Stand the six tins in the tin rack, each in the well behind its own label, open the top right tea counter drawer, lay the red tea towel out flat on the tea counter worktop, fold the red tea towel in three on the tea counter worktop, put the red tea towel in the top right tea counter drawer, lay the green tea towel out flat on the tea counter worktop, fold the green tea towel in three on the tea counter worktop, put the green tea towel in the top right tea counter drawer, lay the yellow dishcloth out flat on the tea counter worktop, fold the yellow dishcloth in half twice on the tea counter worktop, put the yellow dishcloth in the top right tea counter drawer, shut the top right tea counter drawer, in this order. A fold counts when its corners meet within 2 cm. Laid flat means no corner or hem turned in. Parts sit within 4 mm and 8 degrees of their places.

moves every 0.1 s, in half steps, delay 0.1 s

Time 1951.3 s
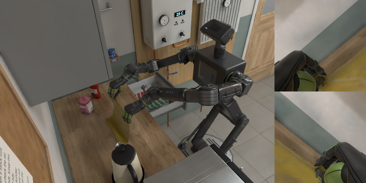C539 R439727519468593479422462450000t517547621i523556625m504554624r487551622l473553610e509728598 L464725468465593487587537532000t515453622i522445625m504447624r488451622l472449609e569673446

hold
hold
R503498499
hold
hold
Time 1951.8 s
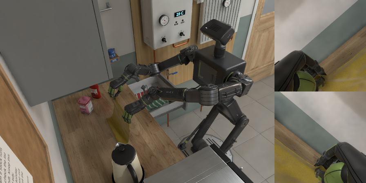C539 R439727519468593480422462450000t517547621i523556625m504554624r487551622l473553610e510730597 L464726468465593487587537532000t515453622i522445625m504447624r488451622l472449609e569673446

R515512507501500498500 L517512506501500498500
R529526514503500495500 L529526514502500497500
R536534518503502495500 L535534515502500497500
R534532517505502496500 L535534515502500497500
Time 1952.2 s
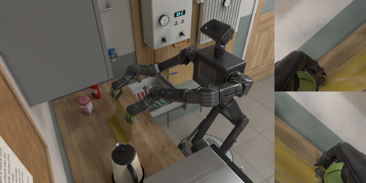C539 R444732522470594481421465450000t517547621i523556625m504554624r487551622l473553610e512733600 L468730470467593488588536532000t515453622i522445625m504447624r488451622l472449609e570674445

R533534516505500496500 L536534518503500495500e500506496
R533534516503500495500 L535534515503500495500
R532534517503500495500 L534532514501500494500
R533534516503500495500 L535534515501500494500
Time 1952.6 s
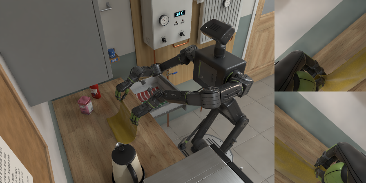C539 R451740525473595484420469449000t517547621i523557625m504554624r487551622l473553610e515737606 L475738474470595489589532533000t515453622i522445625m504447624r488451622l472449609e571676443

R534534517503500495500 L534534517501500494500
R534532517503500495500 L534534517503500495500
R534532514503500495500 L534534514503500495500
R534534514503500495500 L534534514501500494500e497508501
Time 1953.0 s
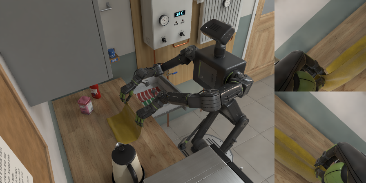C539 R458748529477596486418473449000t517547621i523557625m504554624r487551622l473553610e519741611 L482746478474596491590528533000t515453622i522445625m503447624r488451622l472449609e571679441

R534534514506500494500 L535534515503500492500
R533534516504500493500 L534532517501500494500
R534534517504500493500 L534534514503500495500
R535534515503500495500 L534534514503500495500
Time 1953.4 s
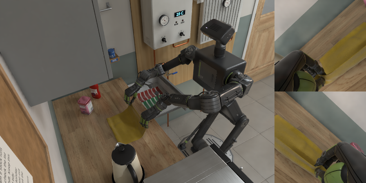C539 R465756533481598489417478448000t517547621i523557625m504554624r487551622l473553610e523744615 L489754481478597493591523533000t515453622i522445625m503447624r488451622l472449609e571681441

R534534514503500495500 L534536514503498492500
R532534513504500493500 L534536514503500492500e496510502
R531534515504500493500 L533534516501500494500
R531532515503500495500 L531530515501500494500
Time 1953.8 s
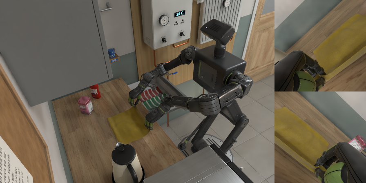C539 R472764536486599491417483448000t517547621i523557625m504554624r487551622l473553610e527746619 L496762484483598494592518534000t515453622i522445626m503447624r488451622l472449609e570684441

R521520508 L521520508
R508506503503500499500
hold
hold
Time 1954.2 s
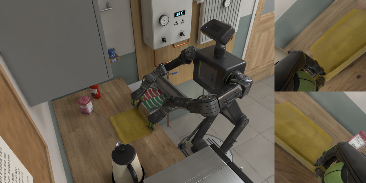C539 R474767537487599492416485447000t517547621i523557625m504554624r487551622l473553610e528747621 L499765485485599495593516534000t515453622i522445626m503447624r488451622l472449609e570686441

hold
hold
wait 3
R490476494498500503500 L490476494498500503500
R477454488497500505500 L478454486499500506500
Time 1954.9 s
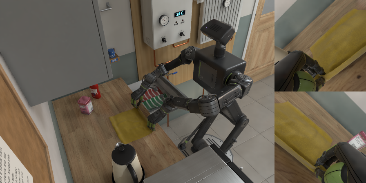C539 R474766537487599492416485447000t517547621i523557625m504554624r487551622l473553610e527747620 L498764485485599494593516534000t515453622i522445626m503447624r488451622l472449609e570685441

R472444485496500507500e474478481 L471444482499500506500
R473444483496500507500 L471446482497500508500
R475444484496500507500 L473444483497500508500e505472503
R473444486496500507500 L473446483497500508500e505474503
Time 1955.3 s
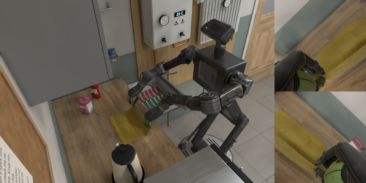C539 R467755534482598489417479448000t517547621i523557625m504554624r487551622l473553610e522742616 L492753482480598493592521534000t515453622i522445626m503447624r488451622l472449609e571679441

R472444485496500507500 L472446485497500508500e504476505
R472446485494500506500 L472446485497500508500
R473448483496500507500 L471446482497500508500
R472444485496500507500 L471446482496500507500
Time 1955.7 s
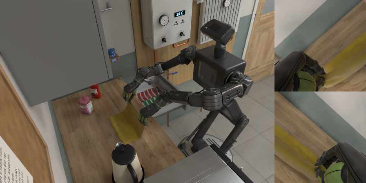C539 R460744530478596486418474449000t517547621i523557625m504554624r487551622l473553610e517739611 L485742479475596491590527533000t515453622i522445626m503447624r488451622l472449609e573675441

R473444483496500507500 L473446483496500507500
R472444485495500508500 L472444485497500508500e500482507
R472444485495500508500 L473444483497500508500e502478508
R472444485496500507500 L473444483497500508500
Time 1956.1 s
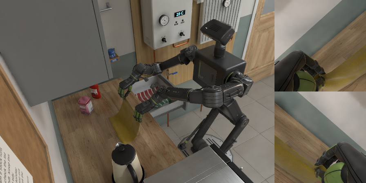C539 R453732527473595483420468450000t517547621i523557625m504554624r487551622l473553610e513734606 L477730475470595489589532533000t515453622i522445625m503447624r488451622l472449609e573670443

R473444483496500507500 L473446483497500508500
R472444485496500507500 L470446484497500508500
R470446484496500507500 L470446484497500508500
R470448484495500508500 L471448482497500508500
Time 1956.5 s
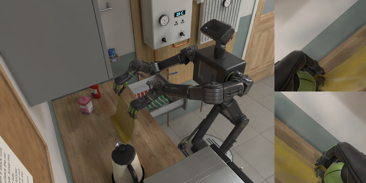C539 R446721523469593480421463451000t517547621i523557625m504554624r487551622l473553610e509728599 L470719472465593487587537532000t515453622i522445625m503447624r488451622l472449609e573668445

R469450481496500510500 L469452481497500508500e493490515
R467454482497500508500 L467454482497500508500
R465456481496500507500 L465456481496500510500
R463458479495500508500 L463458479496500510500
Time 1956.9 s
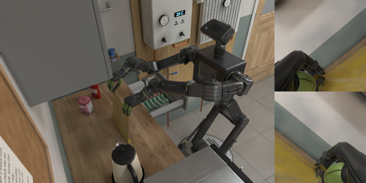C539 R438711519464591477424458451000t517547621i523557625m504554624r487551622l473553610e506722593 L463709468460591485585543531000t515453622i522445625m503447624r488451622l472449609e571666448

R462458478495500508500 L460458477496500510500
R458458476495500508500 L458460476496500510500
R457462475494500510500 L458466474496500510500
R454470476494502510500 L455470474496500510500e473516532
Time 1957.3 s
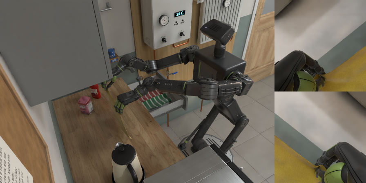C539 R428702514459587474426452453000t517547621i523557625m504554624r487551622l473553610e504715586 L453701463454587483582549530000t515453622i522445625m503447624r488451622l472449609e567668452

R452482475494502510500m500496498 L453482473497500512500e471520536
R452492475494500510500 L452492475497500512500e466534540
R450498474494500510500 L450498474495500511500
R453498473494500510500 L452498475495500511500
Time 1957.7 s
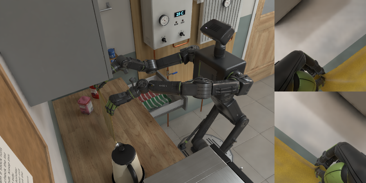C539 R417700509454583470429445455000t517547621i523557625m504553623r487551622l473553610e504710578 L441698457448584481578555529000t515453622i522445625m503447624r488451622l472449609e561674460

R473498483 L473498483
hold
L507496500
hold
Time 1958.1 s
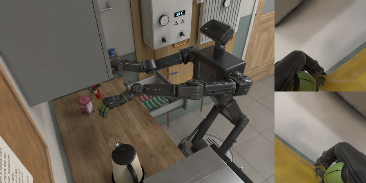C539 R411700506451581468431442457000t517547621i523557625m504553623r487551622l473553610e504708575 L435698454445581480576558528000t515453622i522445625m503447624r488451622l472449609e557678465

hold
hold
hold
L507500500
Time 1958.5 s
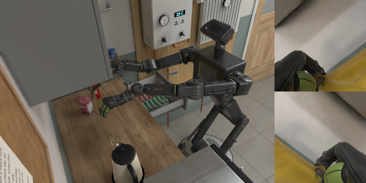C539 R411700506451581468431441457000t517547621i523557625m504553623r487551622l473553610e504708575 L435698454445581480576559528000t515453622i522445625m503447624r488451622l472449609e557678465

R504496498 L509500501
hold
hold
hold
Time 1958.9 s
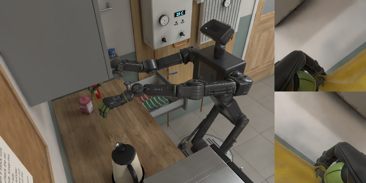C539 R411700506451581468431441457000t517547621i523557625m504553623r487551622l473553610e504707575 L435698454445581480576559528000t515453622i522445625m503447624r488451622l472449609e558678465

R504498500
hold
hold
hold
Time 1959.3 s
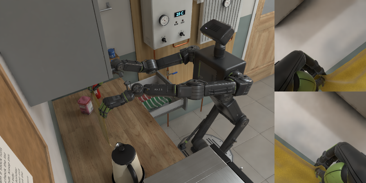C539 R411700506451581468431441457000t517547621i523557625m504553623r487551622l473553610e504708575 L435698454445581480576559528000t515453622i522445625m503447624r488451622l472449609e558678465

hold
hold
hold
hold
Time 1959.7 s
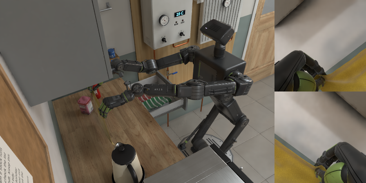C539 R411700506451581468431441457000t517547621i523557625m504553623r487551622l473553610e504708575 L435698454445581480576559528000t515453622i522445625m503447624r488451622l472449609e558678465

hold
hold
hold
hold
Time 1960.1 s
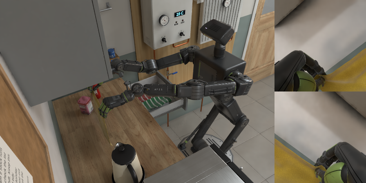C539 R411700506451581468431441457000t517547621i523557625m504553623r487551622l473553610e504708575 L435698454445581480576559528000t515453622i522445625m503447624r488451622l472449609e558678465

hold
hold
hold
hold
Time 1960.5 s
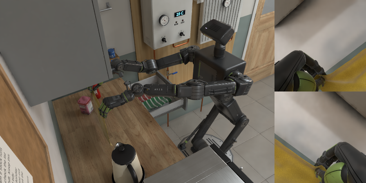C539 R411700506451581468431441457000t517547621i523557625m504553623r487551622l473553610e504708575 L435698454445581480576559528000t515453622i522445625m503447624r488451622l472449609e558678465

hold
hold
hold
R512510503 L515512502501498498500
